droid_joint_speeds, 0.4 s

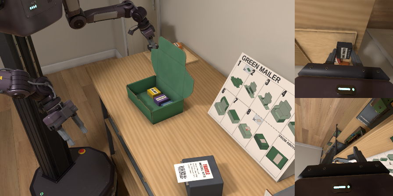R joints 36 73 -81 121 -14 -48 98, 433 -253 140, 58 0 -82, 0 100 0, 60. L joints -17 15 56 89 -53 -60 52, 276 605 67, 21 23 -95, -76 65 -1, 45. Torso joints 929. Base. Camera 1059 -793 860, -42 69 -59, 88 48 -6

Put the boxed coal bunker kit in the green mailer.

[0.00, 0.00, 0.00, 0.00, 0.00, 0.00, 0.00, 0.46, 0.01, -0.46, -0.04, 0.71, -0.27, -0.44, 0.37, 0.64, 0.000, 0.000, 0.000, 0.000]
